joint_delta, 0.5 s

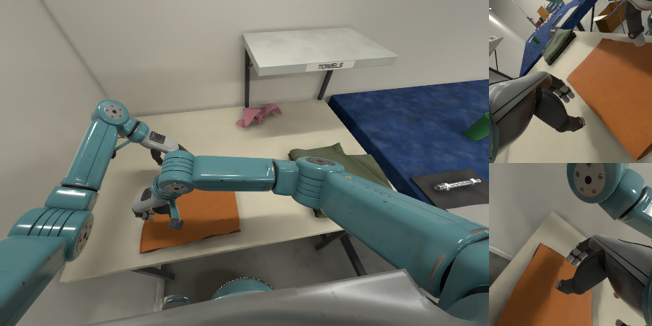R joints 63 -5 -80 88 51 -63 7, 355 196 83, 0 0 -100, 17 99 0, 46, tips 15 16 124, 21 77 125, 4 78 125. L joints 51 19 -21 71 66 -99 -72, 530 176 87, 0 0 -100, 7 100 0, 46, tips 15 -16 124, 21 -77 125, 4 -78 125. Torso joints 311. Base. Head -8 52. Camera 141 -10 559, 61 -8 -79, -14 -99 0

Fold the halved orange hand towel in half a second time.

R499501500502499500501501t500500500i500500500m500500500 L499500500502499500502501t500500500i500500500m500500500 B496499557
